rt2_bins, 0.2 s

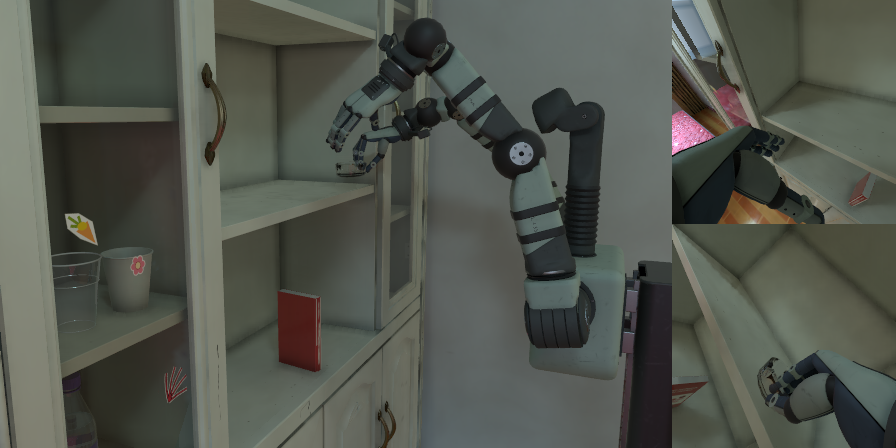R 549 -56 466, 33 15 -93, 85 39 37, 3, tips 14 30 104, 17 46 106, 4 45 105, -10 53 101. L 429 293 556, 40 -47 -79, -51 -83 23, 81, tips 13 10 103, 18 -89 104, 3 -89 105, -11 -90 102. Camera 2 1309 587, 41 -90 -18, -91 -41 0

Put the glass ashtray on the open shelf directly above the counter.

0 159 122 125 129 128 123 255 128 128 128 128 128 128 128 128 128 128 128 128 128 128 128 128 128 128 0 128 128 128 128 128 128 128 128 128 128 128 128
